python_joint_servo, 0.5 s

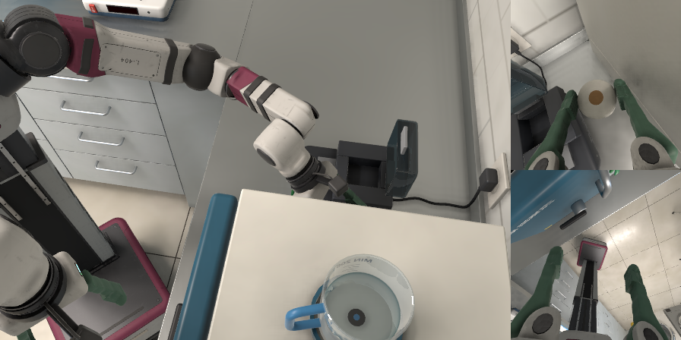R joints 108 -3 10 -156 110 -151, 517 72 355, 0 0 -100, 0 -100 0, 100. L joints 18 59 72 -138 52 20, 549 530 145, 67 32 -67, 43 -90 0, 58. Torso joints 851. Camera 783 180 940, -46 29 -84, 57 82 -3
right.servo_j([1.889, -0.046, 0.173, -2.727, 1.912, -2.640])
right.gripper.move(0.100)
left.servo_j([0.323, 1.035, 1.257, -2.408, 0.915, 0.344])
left.gripper.move(0.058)
torso.move(0.851)

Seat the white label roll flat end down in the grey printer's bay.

right.servo_j([1.913, -0.044, 0.118, -2.723, 1.882, -2.654])
left.servo_j([0.096, 1.303, 1.245, -2.038, 0.759, 0.252])
left.gripper.move(0.045)
